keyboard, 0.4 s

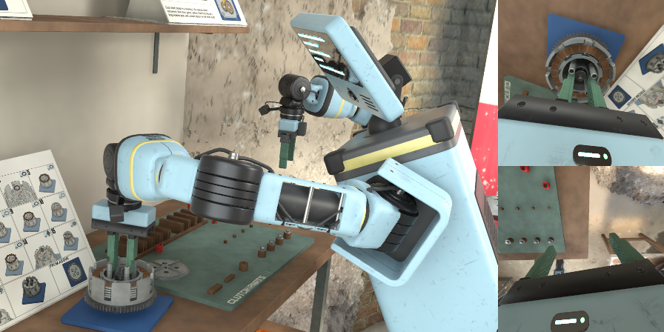R 143 409 1794, 0 100 0, 23 0 97, 100. L -204 503 1173, -1 100 1, -98 -1 22, 24. Base. Camera 602, 2 24 97, 100 -9 0

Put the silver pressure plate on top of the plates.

L> d1 r25 w3 z30
